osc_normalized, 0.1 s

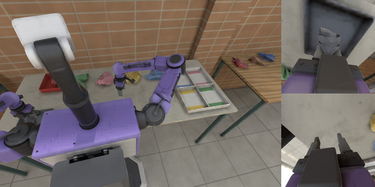R 428 -147 953, -1 0 -100, 93 -37 -1, 60. L 372 460 886, -1 0 -100, -4 100 0, 30. Base. Camera -209 -112 1667, 63 -18 -76, -23 -97 3

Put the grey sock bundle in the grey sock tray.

[0.000, 0.000, 0.000, 0.000, 0.000, 0.000, -0.28, -0.007, 0.006, -0.070, 0.000, 0.000, 0.000, 0.27, 0.000, 0.000, 0.000]
